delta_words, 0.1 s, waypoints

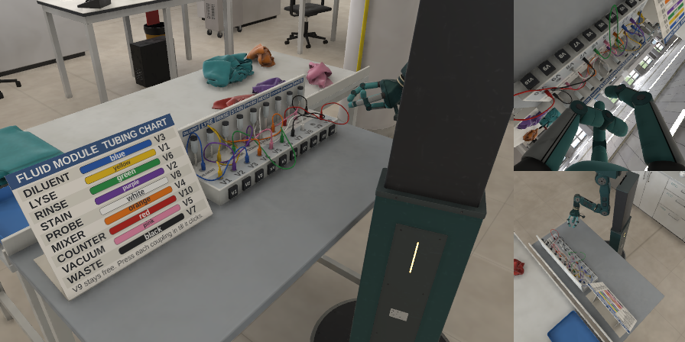R 306 549 1253, -92 37 13, -39 -91 -11, 27, tips 0 29 107, 16 9 152, -16 9 153. Base. Camera 1625, 0 54 84, 100 0 0

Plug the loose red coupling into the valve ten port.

R down 16 near 37 tipaway 3 ccw 13 close 1t500500500i500500500m500500500 B500500500
